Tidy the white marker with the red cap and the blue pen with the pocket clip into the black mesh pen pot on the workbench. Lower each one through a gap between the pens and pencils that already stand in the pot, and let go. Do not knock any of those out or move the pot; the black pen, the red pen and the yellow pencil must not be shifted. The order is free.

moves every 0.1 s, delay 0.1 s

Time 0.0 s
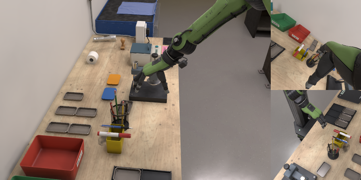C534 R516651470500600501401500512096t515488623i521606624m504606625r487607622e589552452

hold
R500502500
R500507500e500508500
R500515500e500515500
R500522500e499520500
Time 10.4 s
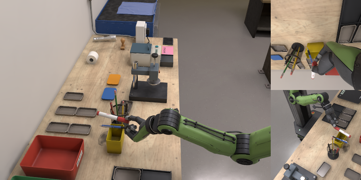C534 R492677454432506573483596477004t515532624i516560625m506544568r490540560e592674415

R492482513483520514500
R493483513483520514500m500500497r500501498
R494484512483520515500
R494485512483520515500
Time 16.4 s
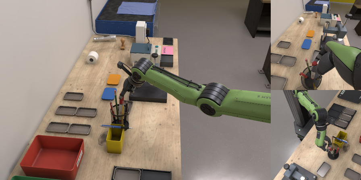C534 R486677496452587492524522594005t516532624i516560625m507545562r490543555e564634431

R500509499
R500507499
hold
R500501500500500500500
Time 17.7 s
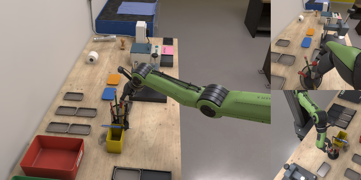C534 R486681495452587492524522595005t516532624i516560625m507545562r490543555e564635431

Rt501516494i502486495
Rt501507498i501493498
Rt500499500i500501500
Rt500498500i500502500
Rt500497500i500503500
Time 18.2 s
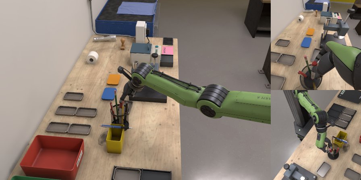C534 R486681495452587492524522595006t516532624i516560625m507545562r490543555e564635431

Rt500496500i499503500
Rt500494500i499506500m500500502r500499503
Rt500496500m500499507r500498506
Ri500504500m500499505r500498508
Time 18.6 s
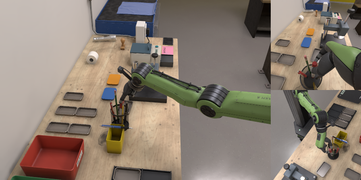C534 R486681495452587492524522595015t515526624i515566625m507545563r490542557e564635431

Rm500499507r500498506
Rm500500505r500499505
Rm500500505
hold
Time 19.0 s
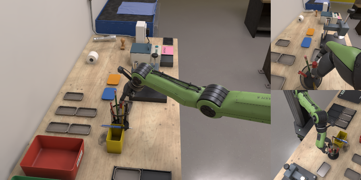C534 R486681495452587492524522595016t515525624i515569625m507543571r490540564e564635431

Rm499500502
hold
R500499500m500500501
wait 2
R501492502
R502482504
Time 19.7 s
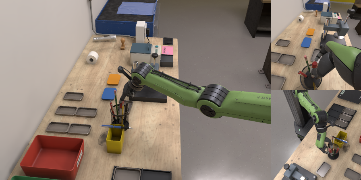C534 R486681495452587492524522595016t515525624i515569625m507543574r490540566e564635431

R502471506501501500500
R503465506501502501500
R506472506504507505500
R511486504507511511500
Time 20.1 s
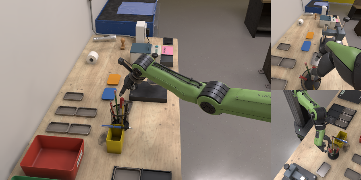C534 R487671498451587494525521594016t515525624i515569625m507543574r490540566e564632433

R515501499510513517500
R519507495510513522500
R520512485508509525500
R519513477505505526500
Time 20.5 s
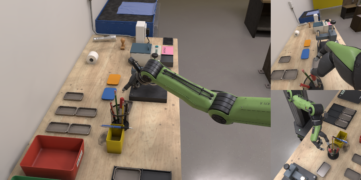C534 R492668498434574514538517591016t515525624i515569625m507543574r490540566e579648435

R518518465500501526500
R517523456495497525500
R515528453491496522500
R513530456488496517500
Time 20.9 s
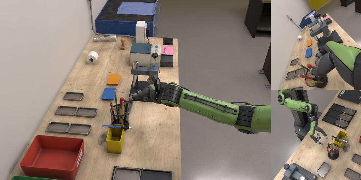C534 R499674486412545518533528590016t515525624i515569625m507543574r490540566e603661437

R510531461487497512500
R507530468488497509500
R504526474490498507500
R502523479491499505500
